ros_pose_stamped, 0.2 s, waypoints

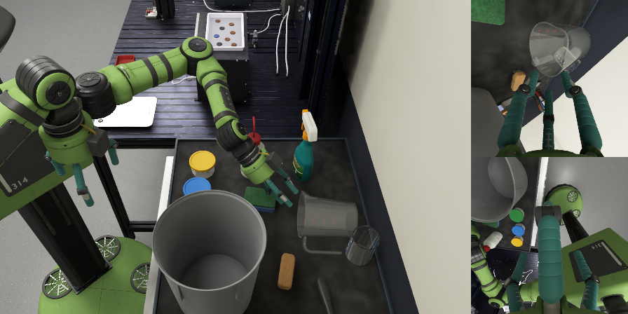R 347 48 412, 0 0 -100, 0 -100 0, 102. L 530 452 136, 71 21 -67, 0 95 30, 42. Camera 867 -84 1000, -47 47 -75, 71 71 0
right_pose: {position: {x: 0.3466, y: 0.0482, z: 0.4118}, orientation: {x: 1.000, y: 0.000, z: 0.000, w: 0.000}}
right_gripper: {position: 0.1020}
left_pose: {position: {x: 0.5302, y: 0.4516, z: 0.1357}, orientation: {x: 0.061, y: 0.912, z: 0.141, w: 0.380}}
left_gripper: {position: 0.0425}

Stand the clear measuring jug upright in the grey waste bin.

right_pose: {position: {x: 0.3467, y: 0.0481, z: 0.4117}, orientation: {x: 1.000, y: 0.000, z: 0.000, w: 0.000}}
left_pose: {position: {x: 0.5330, y: 0.4488, z: 0.1347}, orientation: {x: -0.047, y: 0.896, z: 0.129, w: 0.422}}
left_gripper: {position: 0.0477}
